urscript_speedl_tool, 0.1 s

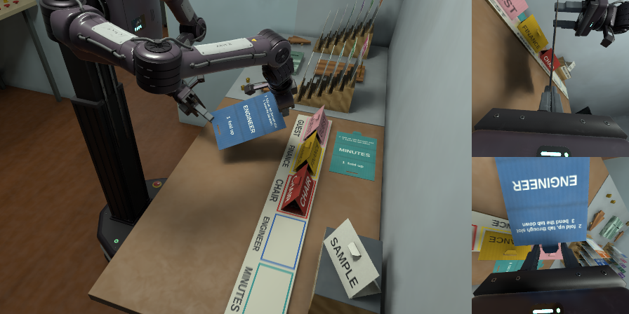R 150 609 933, 19 86 47, -25 -42 87, 42. L -83 673 957, 68 20 -70, -25 -84 -48, 0. Base. Camera 783, 0 66 75, 100 0 0

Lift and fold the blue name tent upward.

speedl(in_tool([0.002, -0.009, -0.031, -0.13, 0.09, -0.01]), a=5) # right
rq_move(158) # right
speedl(in_tool([0.001, 0.000, -0.014, -0.09, -0.06, -0.05]), a=5) # left
rq_move(255) # left
set_base([0.000, 0.000, 0.00])
